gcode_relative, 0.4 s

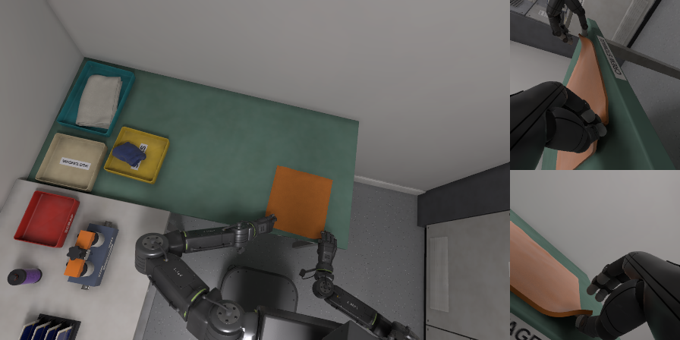R 396 -119 36, 67 -1 -74, 74 -1 67, 26, tips 12 20 105, 18 59 105, 3 59 105, -11 59 102, -23 61 92. L 404 123 22, 45 0 -89, -19 98 -10, 0, tips 11 -50 97, 17 -42 102, 4 -42 96, -11 -74 102, -23 -76 92. Base. Camera 217 255 1213, 32 -4 -95, 21 -97 11

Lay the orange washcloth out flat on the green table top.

T1 G91 G1 X-11.5 Y-0.7 Z14.3 A0.0 B0.0 C0.0 S26.3
T2 G91 G1 X0.0 Y0.0 Z0.0 A0.0 B0.0 C0.0 S80.6
T2 M100 (thumb) 1.8 -0.2 -0.5
T2 M100 (index) -1.0 -0.3 0.1
T2 M100 (middle) 1.8 0.2 -0.9
T2 M100 (little) -0.3 -1.1 -1.0
